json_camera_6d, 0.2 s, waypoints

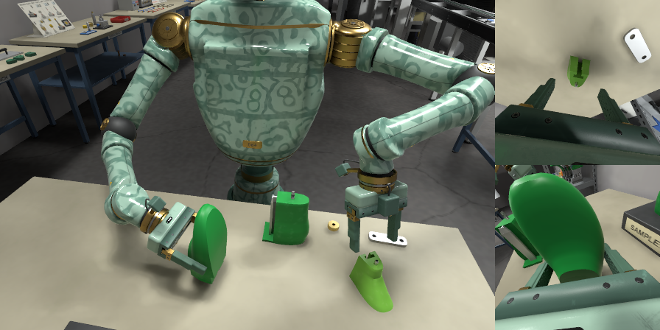R -79 183 631, 88 47 -6, -35 55 -76, 85. L 262 155 611, 9 95 31, 95 -18 24, 81. Base. Camera 597, 0 -82 -58
{"right": {"position": [-0.079, 0.183, 0.631], "rotation": [0.318, -0.691, -0.650, -0.347, 0.553, -0.757], "gripper": 0.085}, "left": {"position": [0.262, 0.155, 0.611], "rotation": [-0.286, -0.276, 0.918, 0.954, -0.175, 0.244], "gripper": 0.081}, "base": [0.000, 0.000, 0.000]}

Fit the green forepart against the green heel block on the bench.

{"right": {"position": [-0.076, 0.140, 0.609], "rotation": [0.248, -0.391, -0.886, -0.468, 0.753, -0.463], "gripper": 0.075}, "left": {"position": [0.262, 0.154, 0.611], "rotation": [-0.286, -0.275, 0.918, 0.954, -0.175, 0.245], "gripper": 0.081}, "base": [0.000, 0.000, -0.001]}
